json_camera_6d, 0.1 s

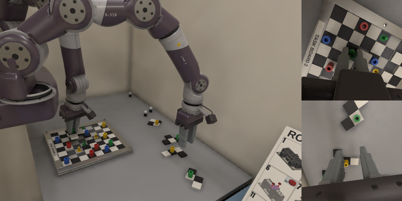R 126 145 756, -7 92 39, -72 22 -66, 34. L -325 117 877, -28 80 53, 65 -25 72, 15. Base. Camera 533, 7 -92 -39
{"right": {"position": [0.126, 0.145, 0.756], "rotation": [0.688, 0.330, -0.647, -0.722, 0.221, -0.655], "gripper": 0.034}, "left": {"position": [-0.325, 0.117, 0.877], "rotation": [-0.704, -0.547, 0.453, 0.653, -0.247, 0.716], "gripper": 0.015}, "base": [0.000, 0.000, 0.000]}

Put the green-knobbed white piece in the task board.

{"right": {"position": [0.126, 0.145, 0.756], "rotation": [0.688, 0.329, -0.647, -0.722, 0.221, -0.655], "gripper": 0.034}, "left": {"position": [-0.325, 0.117, 0.877], "rotation": [-0.704, -0.547, 0.453, 0.653, -0.248, 0.716], "gripper": 0.000}, "base": [0.000, 0.000, 0.000]}
